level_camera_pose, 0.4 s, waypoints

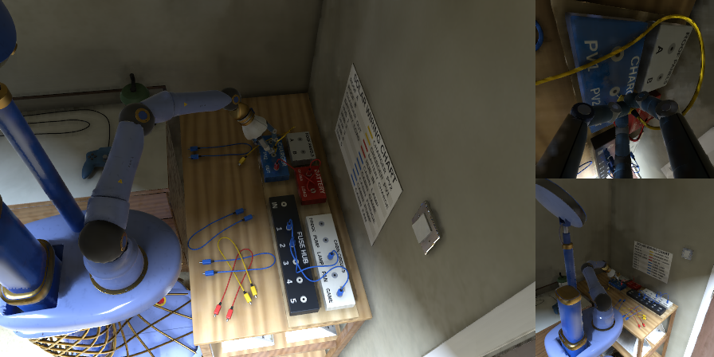R 66 1231 970, 58 81 -13, 76 -59 -27, 1, tips 0 -1 140, 11 1 145, -12 2 146. Base. Camera 2098, 3 83 56, 100 -4 0
R516808493558581487576441473001t500500500i500500500m500500500 B500500500

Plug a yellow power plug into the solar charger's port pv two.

R516809493565574483570433477010t500506496i472494481m528493482
